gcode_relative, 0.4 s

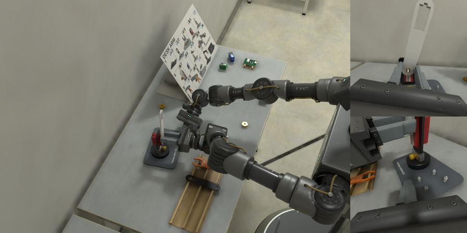R 716 -9 24, 11 89 -45, 99 -10 3, 0. L 747 81 126, 98 22 -4, 20 -95 -25, 31. Base. Camera 176 1032 1657, 30 -55 -78, -90 -43 -3

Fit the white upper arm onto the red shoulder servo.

T1 G91 G1 X0.8 Y0.1 Z-0.4 A-0.1 B-0.1 C0.1 S0.4
T2 G91 G1 X-3.9 Y-1.6 Z-0.8 A0.2 B-1.2 C0.0 S0.3
